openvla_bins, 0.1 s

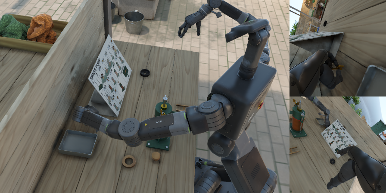R 260 -358 1636, -14 72 68, -94 13 -32, 96, tips 15 -12 123, 24 103 125, 7 106 125, -10 40 66, -21 39 60. L -303 134 1553, -36 50 79, -56 56 -61, 5, tips 18 -33 106, 18 -59 108, 6 -45 63, -10 -42 56, -22 -42 51. Base. Camera 2000, 6 -70 -71

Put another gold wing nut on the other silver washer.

128 128 128 128 128 128 255 128 128 128 128 128 128 128 128 128 128 128 128 128 128 128 130 128 126 128 128 128 0 128 128 128 128 128 128 128 128 128 128 128 128 128 128 128 128 128 128
